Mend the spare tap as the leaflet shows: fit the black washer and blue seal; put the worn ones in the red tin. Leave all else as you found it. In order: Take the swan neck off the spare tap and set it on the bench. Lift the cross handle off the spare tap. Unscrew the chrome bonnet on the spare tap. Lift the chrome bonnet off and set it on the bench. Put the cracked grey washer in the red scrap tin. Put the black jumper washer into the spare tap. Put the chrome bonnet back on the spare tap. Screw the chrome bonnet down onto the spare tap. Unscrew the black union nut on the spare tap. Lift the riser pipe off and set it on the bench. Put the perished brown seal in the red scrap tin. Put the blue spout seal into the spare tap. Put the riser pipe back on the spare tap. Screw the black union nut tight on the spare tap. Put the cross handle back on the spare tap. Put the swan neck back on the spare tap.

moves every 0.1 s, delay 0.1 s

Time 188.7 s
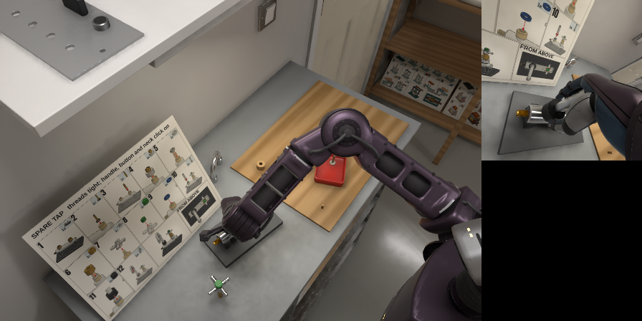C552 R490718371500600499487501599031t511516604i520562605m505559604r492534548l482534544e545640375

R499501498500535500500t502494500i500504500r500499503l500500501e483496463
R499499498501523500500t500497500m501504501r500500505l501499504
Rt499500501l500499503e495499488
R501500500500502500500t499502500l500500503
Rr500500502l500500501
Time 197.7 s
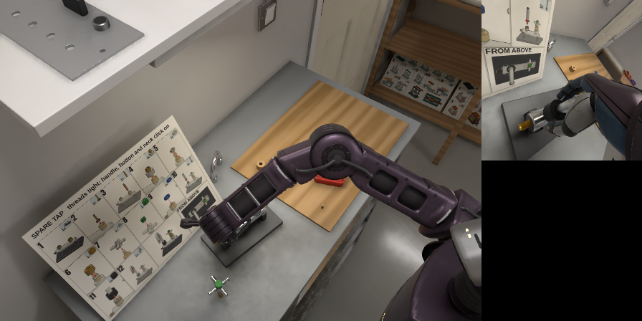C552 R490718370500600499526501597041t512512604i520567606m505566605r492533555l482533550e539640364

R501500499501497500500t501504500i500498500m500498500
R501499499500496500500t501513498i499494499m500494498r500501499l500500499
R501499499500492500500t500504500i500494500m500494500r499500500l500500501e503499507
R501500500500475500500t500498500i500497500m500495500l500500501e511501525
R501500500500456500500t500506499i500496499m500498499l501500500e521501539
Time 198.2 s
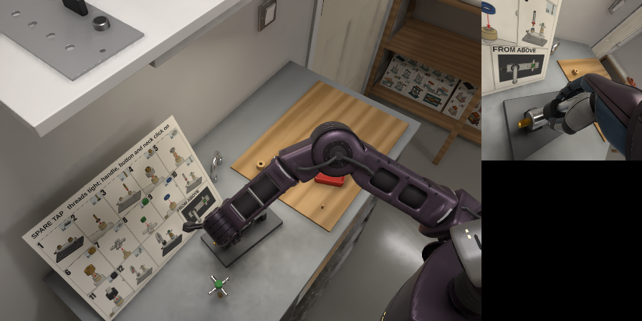C552 R490718370500600500514500599029t513518604i520561606m505559606r492534555l482533550e540639365

R501500499500445500500t501520495i499492498m500495497r500500498l500500498
R500500498500443500500t502530490i499488497m500490496l501500498e530500541
R500500497499444500500t502530489i498487496r500500497l501500498e535516550
R500500499499443500500t502529489i498484495m500487495l501500498e538521549
R500500499500444500500t503528490m500485495r500500498
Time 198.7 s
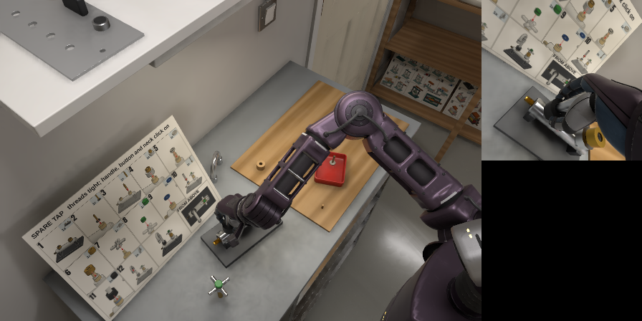C552 R489718370501600500418501558027t513521604i520561605m505559605r491533552l483533548e558644392

R500500498500446500500m500486495r500500498l500500498
R501500498499453500500i498484496r500500498l500500498
R501500498499461500500
R501500498500467500500r500501498l500501498
R500500498500476500500
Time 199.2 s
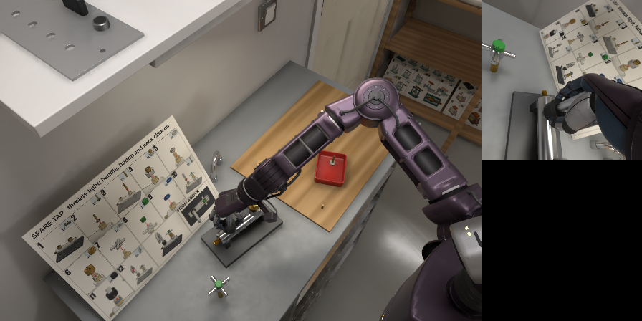C552 R488718370501600501402501480026t512521604i520560605m505559605r492533550l482533545e567645400

R500500498499489500500
R501500498499497500500
Rr500501499l500501499
Rt503527490
R501500497500502500500t501513496i499493498m500493498
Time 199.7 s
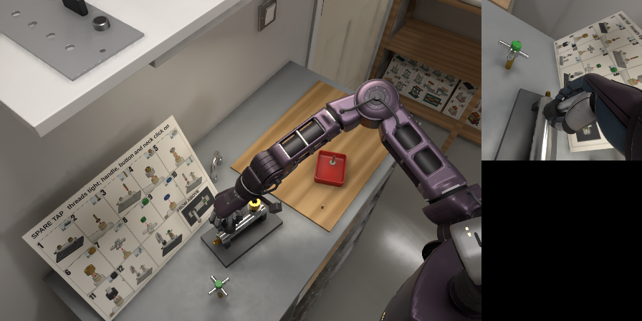C552 R488718370500600501405500470026t512521604i521560605m505559605r492535548l482534544e568647401

R501500497500503500500t500499500i500501500m500501500r500499501l500499501
R501500497500511499500t500498500i500502500m500502500e500501500
R501500498500524499500t501496500i500504500m500504500e500507502
R501500498500533499500t501492500i500507500m500507500r500500502l500500501e497509501
R500500499500539500500m500507500r500500503
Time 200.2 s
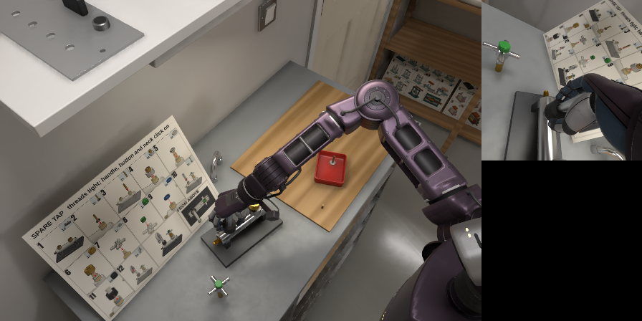C552 R489718370501600500400501493034t512517604i521564605m505564605r492534549l481534544e568648401

R499499499501545500500t500496500i499501500m500503500r500499503l501498503
R499499499501548500500m500499500r500499503
R500499499501549500500t500501500r500500502e471493476
R500500499501548500500r500500502l500500501e468483466
R500500498501548500500l500500501e467474456
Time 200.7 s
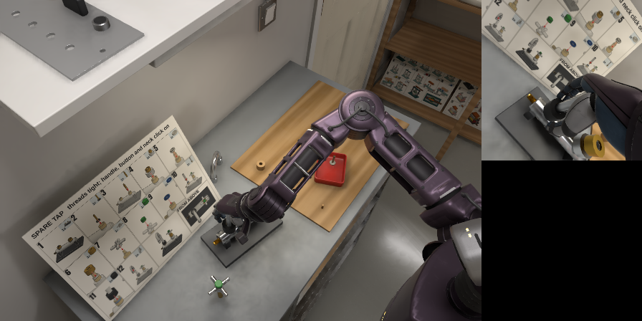C552 R489718370501600499427502568042t512512604i520567605m505567605r492533553l482532547e558648394

R500499498501549500500e467474449
R500498499501549500500r500501501l500500501
R500499500501548500500e475499461
R501500500501547499500e477497455
R500498499501532500500r500500501l500501501e484496465
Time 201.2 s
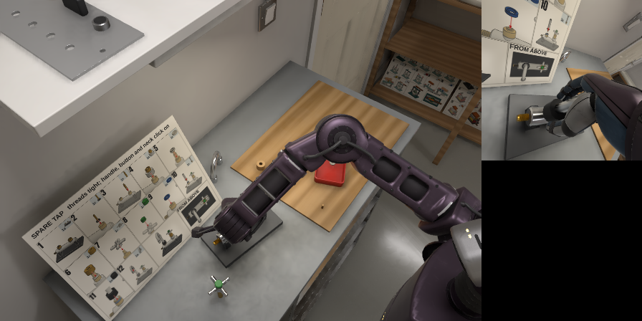C552 R490718370500600499506501600041t512512604i520566605m505567605r492534555l482532549e543641373

hold
R501499499500502500500
R501500500500500500500
hold
hold
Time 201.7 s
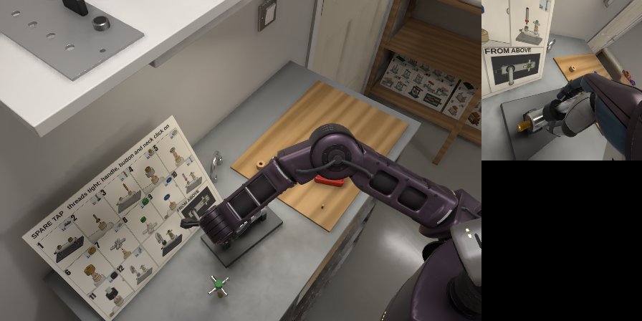C552 R490718370500600499526501597041t512512604i520566605m505567605r492534556l482533550e539640364

R500499498500498500500t500503500i500496500m500497500
R500499499500497500500t500512500i500488500m500488500
R501500499500496500500t500503500i500498500m500498500
R501500499500493500500t501512498i500495499m500495499r500500498l501500499e503501508
R501500499500475500500t502522494i499490497m500492497l501500498e511502525
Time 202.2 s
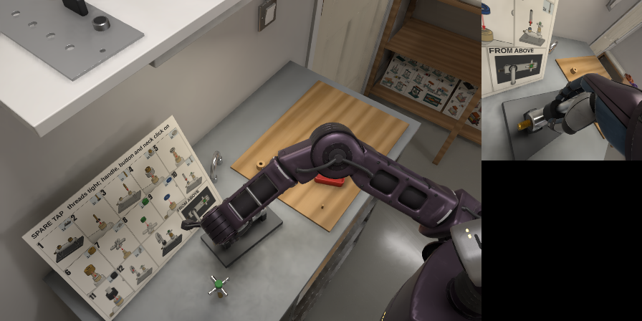C552 R490718370500600499521501598031t513517605i520561606m505561605r492534556l482533550e539639364

R501500500500455500500t502528490i498485496m500487495r500500497e521500539
R501500500500446501500l501500498e527497541
R501500500500444500500t502528490i498484496m500486495r500500498l500500498e530500541
R500500499500443500500r500500498l500500498e535514548
R500500500500443500500r500500498l500500498e538520547
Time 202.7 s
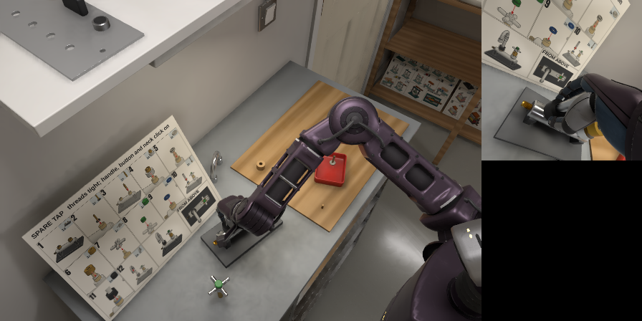C552 R489718370501600500441501580027t514520604i520560605m505559605r492534552l483533547e550639382

R501500500500443500500r500500498
R501500499500445500500
R501500499499453500500t501528489m500487495r500500498l500501498
R501500499499462500500
R501500499500466500500
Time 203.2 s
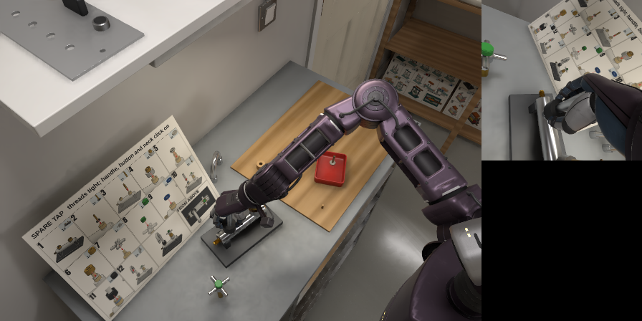C552 R488718370501600500400501498026t514521604i520560605m504559605r492533549l482533544e566645399

R500500499500476500500t501527490r499501499l500501499
R500500499499488501500
Rt500523492i498486496m501488496
R500500499500500500500t500519494i499488497m501490497r500501499l500501500
Rt499518495i499489497m501491497
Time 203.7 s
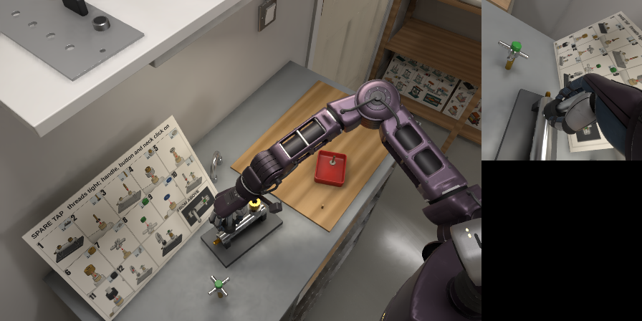C552 R488718370500600500405500470027t513520604i520560605m505560605r491534548l482535543e568647401

R501500498500501499500t500509498i499495499m500495499
R501500498500503500500t501500500i499500500m499500500r500499501l500499500
R501500498500511500500t501498500i499503500m499502500e500499500
R501500498501523499500t501496500i500504500m500504500e500508503
R500500499501532500500t501492500i500507500m500507500r500500502l500500501
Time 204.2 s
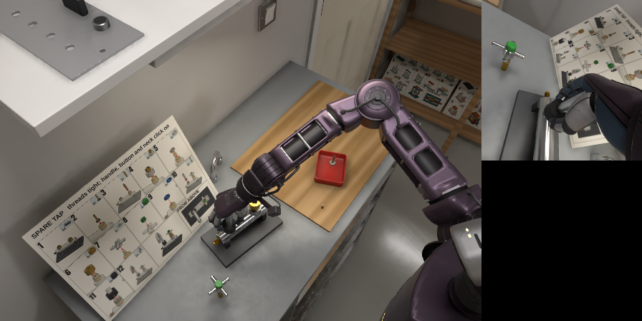C552 R489718370501600500402501481031t513518604i520563605m504562605r492534548l481534543e568647401

R500500500500539501500t500494500i500506500m501507500l501499504
R499499498500544501500i500502500m501502500r500500504l500500503
R499499498500547500500i500499500l500499502
R500499498500548500500i500498500m500498500l500500501e471494476
R500500498500548500500r500500502l500500501e467485466
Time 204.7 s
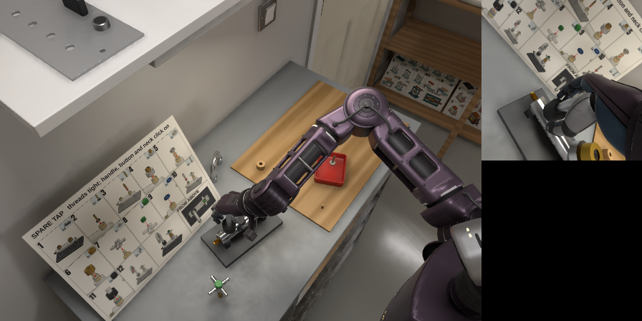C552 R489718371501600499416501555043t513512604i520567605m505567605r492534552l481533546e561649397

R500500497500548500500t500501500l500500501e466476456
R500499498501548499500r500500502l500500501e468474449
R500498498501548499500r500500502l501500501
R500499498500548500500l501500501e475499461
R501501499500546500500l500500501e477496456
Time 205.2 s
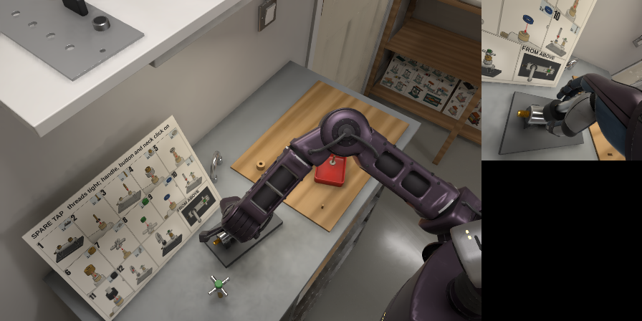C552 R490718370500600499489501599041t513512604i520567605m505567605r492534555l482533548e545641376

R500499499500532500500l500500501e484495465
Rl500500501
hold
R501500500500500500500
hold
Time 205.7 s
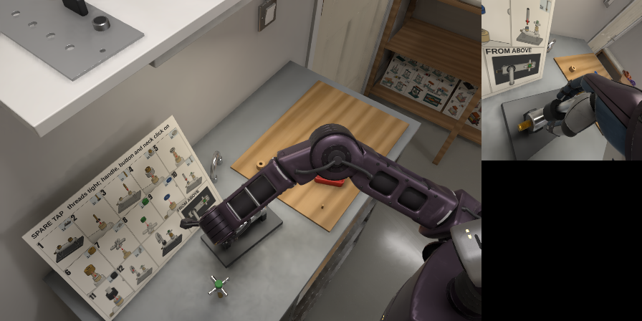C552 R490718370500600499526501597041t513512604i520567605m505567605r492534555l482533549e539639364

hold
hold
R501499499500498500500t500503500i500496500m500496500l500499501
R501499499500497500500t500509500i500490500m500490500
R500499499501496500500t500508499i499496499m500496499r500500499l501500500e501501503
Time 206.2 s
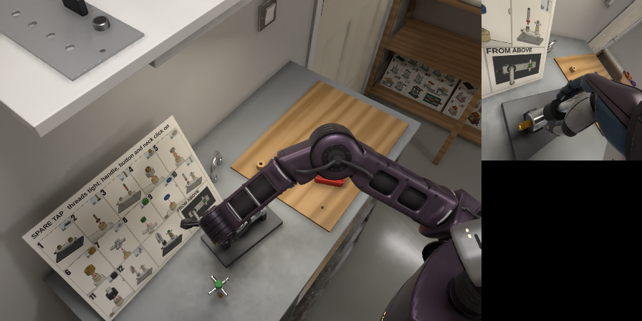C552 R490718370500600499524501597037t513514604i520564606m505564605r492534555l482533550e539639364

R500500498501493500500t500503500i500496500m500496500r500501500e503502508
R501500499500475500500t500503499i500496499m500498499r500501500e511501524
R501499500500455500500t500513497i499489498m500491498r500500499l500500499e521499538
R501499499499445500500t501525492i498485496m500487495r500500498l500500498e527497541
R501499499499444500500t502528491i498485496m500486495r500500498e530500541
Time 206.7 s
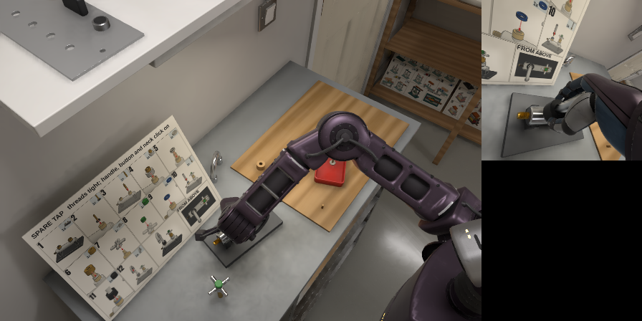C552 R489718370501600500478501598028t514518604i520559605m505559605r492534555l482533549e544639373

R501500498500443500500t502528490i498485496r500500498l500500498e535514548
R501499498500443501500r500500498l500500498e537521547
R501499499499443500500m500486495r500500498
R501500499500445500500t501527491r500500498l501501498
R501500498500452500500
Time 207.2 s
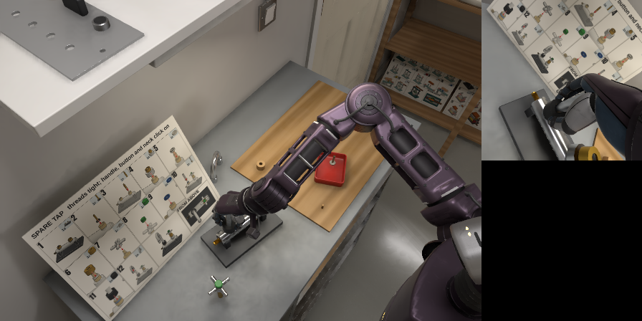C552 R489718370502600500405501530026t514520604i520560605m505559605r492534551l482533546e561644395

R501500498499461500500i498483495r500500498l500500498
R501500498499466500500
R501500498499476500500r500500498l500500498
hold
R501500499500498500500
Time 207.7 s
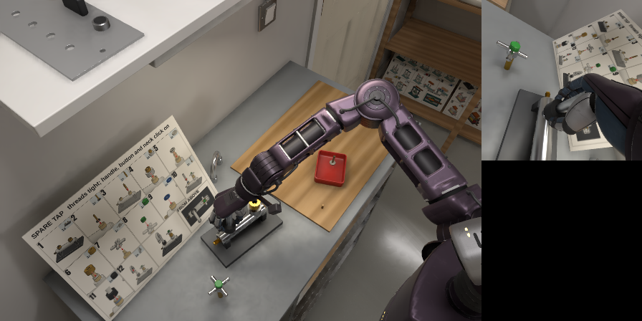C552 R488718370500600501405501470026t512520604i521559605m505559605r492534549l482534544e567647400

Ri497484495r500501499l500501500
Rt503524492i497486496m500486495
R501500498500502499500t501511497i499493498m500494498
R501500498499504499500t500499500i501500500m500501500r500499501l500499500
R501500498499513499500t500497500i501502500m500502500e500501500
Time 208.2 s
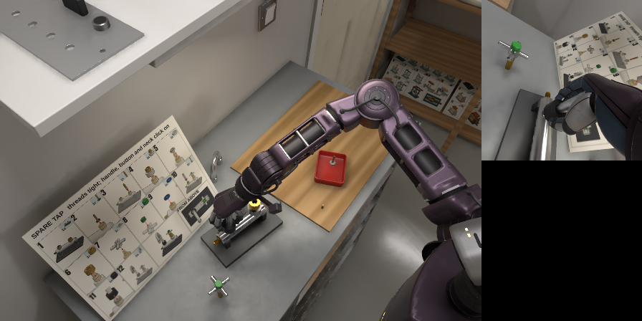C552 R488718370500600501404501471028t512519604i521559605m505560605r492535548l482535543e568647401

R501500499500526499500t500496500i500504500m500504500e499508502
R500500499500535500500t501492500i499508500m500507500r500500502l500500501e496510501
R499500500500541500500t501494500m500507499r500500503l500500503
R499500499501546500500t501497501i499503500m500502500r500499503
R500500498501548500500i499499500m500499500r499501504l501499504e473493479
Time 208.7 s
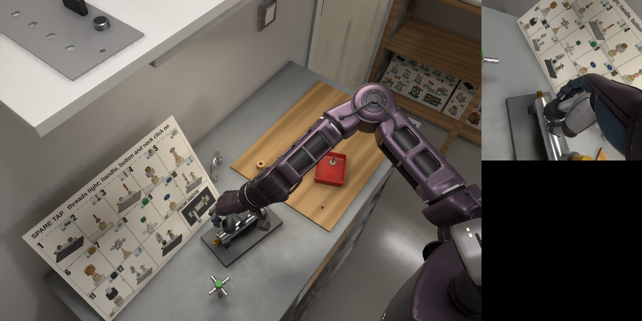C552 R489718370501600500403501525044t512512604i521568606m505569605r492534551l482534545e566649400

R500500497501549500500t500501500r499501503e469486471
R500500498501548500500r500501503l500499503e468483465
R500500499501548500500e467476455
R500499499501549499500r500500501e468477450
R500498499501549500500
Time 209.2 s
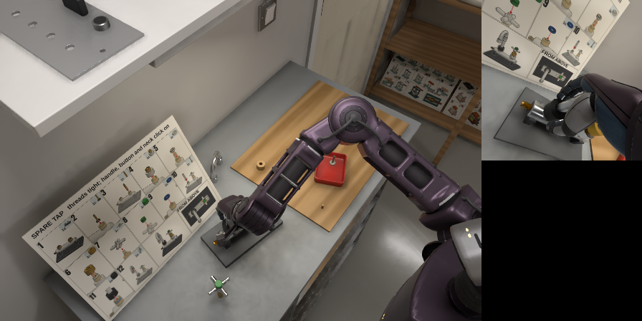C552 R489718370500600499458501591041t513512604i520566606m505567605r492534555l482532549e551642384

R500499498500548500500e476498460
R501500499500545499500e477497455
R500498498500528500500
R500498498500511500500e495499488
hold
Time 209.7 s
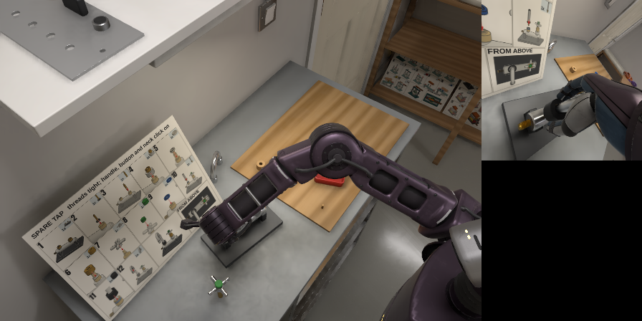C552 R490718370500600499526501597041t512512604i520566606m505567605r492534555l482532550e539640365

hold
R500500499
R500500498501499500500t500506500i500494500m500494500
R500500499501498500500t500504500i500495500m500495500
R500500499500497500500t501509499i500496499m500496499r500500499l501501500
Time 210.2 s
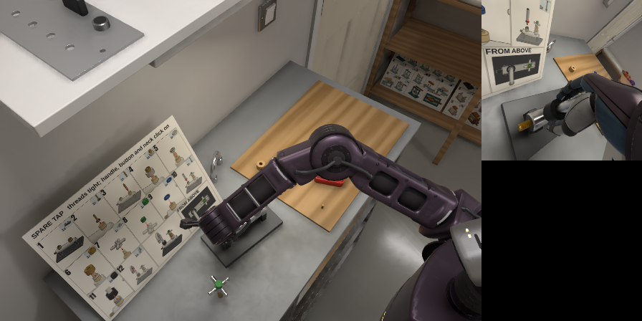C552 R490718370500600499526501597036t512515604i520563606m505564605r492534555l482532550e539639363

R501499499500496500500t500503500i500495500m500496500r500499500e502501506
R501499499500493500500t500498500i500499500m500495500e504500509
R501500500500475500500i500501500m500498500r500500501e512500524
R501500499500455500500t500512498i499495499m500497499r500500499e521499538
R501499499500446500500t501522495i499490498m500492497r500500498l500500498e527497541
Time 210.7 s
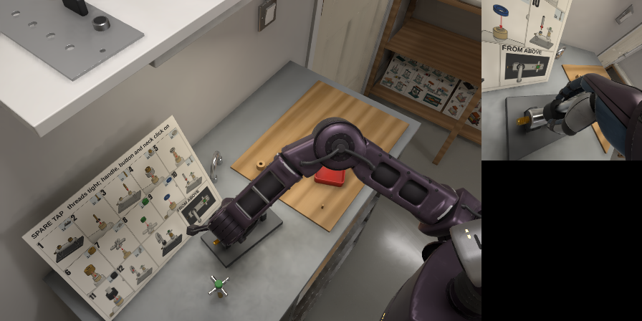C552 R490718370501600499498501600032t513516604i520561605m505560605r492534555l483533550e541639369

R500499498500444500500t502530490i499485496m500487495e530500541
R500500498499444500500t502527490r500500497l500500498e535513548
R500499499499443500500t502528490i498483495m500485494l500500498e538518547
R500499499500443501500t503527490r500500498
R500500498500445501500r500500498l501500498
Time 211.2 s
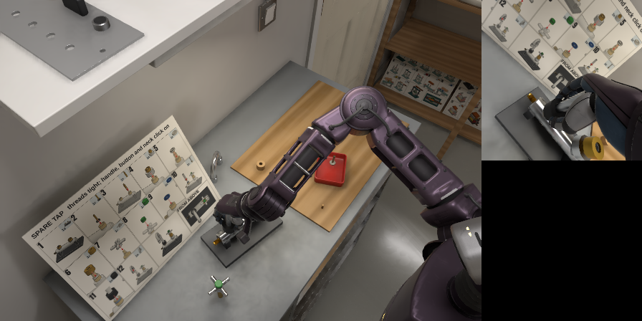C552 R489718371501600500413501550026t513520604i520560605m505559605r492533552l482533547e557643392

R501500498500453500500
R501500498499461499500r500500498l500501498
R500500498500466500500
R501499498500476501500
R501499498500489500500t504528490r500501498l500501499
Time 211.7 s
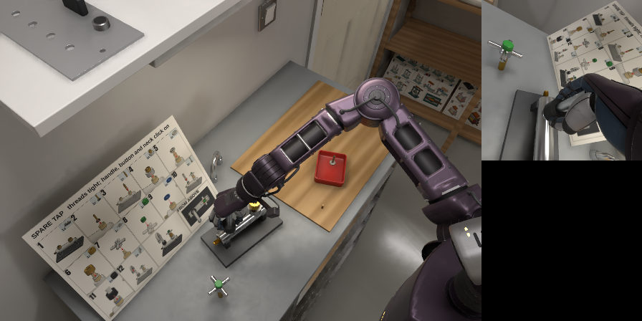C552 R488718370500600501403501476026t512520604i520560605m505559605r492533549l482534544e567645399

hold
hold
Rt504527490i498484496m499486495l500500499
R501500497500502500500t502513497i499492499m500493498
R501499497500505500500t500499500i500501500m501500500l500500501e500501500
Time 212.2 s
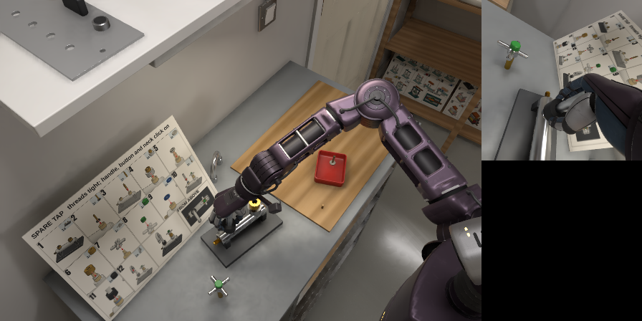C552 R488718370500600501404500471027t512520604i520560605m505559605r492534548l482535543e568646400

R501500497500517499500t500498500i500502500m501502500l500500501e500505502
R501500498500529499500t501496500i500504500m500504500e498509502
R501500498500537500500t501492500i500507500m500507500r500500502l500499502
R500500499500543500500t501493500m499506500r500501504l501499503
R499500500500547500500t500497500i500501500r500499504l500500503
